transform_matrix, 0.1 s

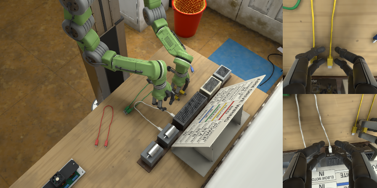R 430 -106 106, 20 5 -98, 7 100 7, 24, tips 18 -20 146, 18 20 147, -18 20 147, -18 -20 146. L 404 57 15, 2 0 -100, 2 100 0, 23, tips 19 19 146, 18 -20 146, -18 -20 147, -18 20 146. Base. Camera 790 -643 1240, -36 38 -85, 75 66 -3
right matrix: -0.978 0.071 0.198 0.430 0.083 0.995 0.053 -0.106 -0.194 0.068 -0.979 0.106; gripper: 0.024; thumb: 0.018 -0.020 0.146; index: 0.018 0.020 0.147; middle: -0.018 0.020 0.147; ring: -0.018 -0.020 0.146
left matrix: -1.000 0.022 0.015 0.404 0.022 1.000 0.000 0.057 -0.015 0.000 -1.000 0.015; gripper: 0.023; thumb: 0.019 0.019 0.146; index: 0.018 -0.020 0.146; middle: -0.018 -0.020 0.147; ring: -0.018 0.020 0.146
base: 0.000 0.000 0.000

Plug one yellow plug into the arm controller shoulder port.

right matrix: -0.978 0.071 0.198 0.430 0.083 0.995 0.053 -0.106 -0.193 0.068 -0.979 0.106; ring: -0.018 -0.020 0.147
left matrix: -1.000 0.022 0.015 0.404 0.022 1.000 0.002 0.057 -0.015 0.002 -1.000 0.014; gripper: 0.015; thumb: 0.019 0.015 0.146; index: 0.018 -0.016 0.146; middle: -0.018 -0.015 0.147; ring: -0.018 0.015 0.146
